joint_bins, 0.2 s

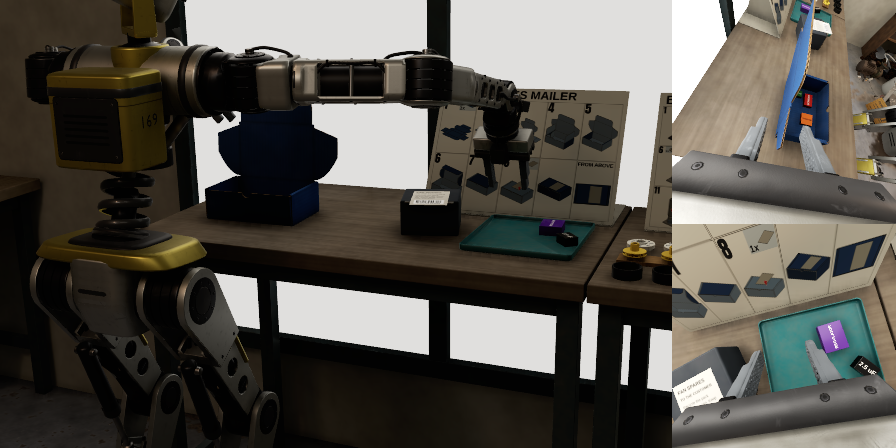R joints 94 80 -107 75 97 -52 -5, 491 -557 107, 44 0 -90, -2 -100 -1, 58. L joints 85 43 -82 71 127 -76 -63, 534 145 209, -5 -71 -70, -99 -2 10, 46. Torso joints 383. Base. Camera -1333 -1031 541, 87 41 -27, 42 -91 -3

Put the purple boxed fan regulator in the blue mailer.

104 113 134 76 169 142 76 134 128 128 128 128 128 128 128 106 128 128 128 128
